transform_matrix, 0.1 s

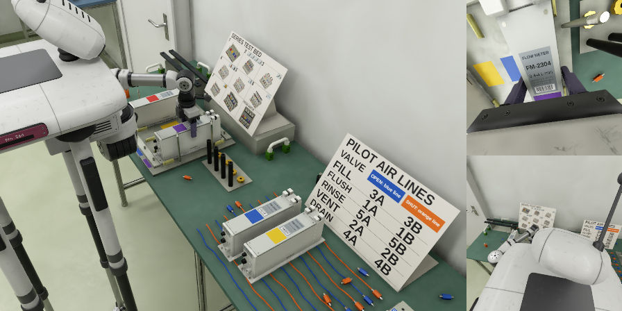R 577 181 101, 0 0 -100, -1 -100 0, 66. Base. Camera -15 -1045 1082, 42 64 -64, 84 -55 1
matrix: 1.000 -0.007 -0.001 0.577 -0.007 -1.000 -0.002 0.181 -0.001 0.002 -1.000 0.101; gripper: 0.066
base: 0.000 0.000 0.000

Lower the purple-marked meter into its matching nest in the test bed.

gripper: 0.073
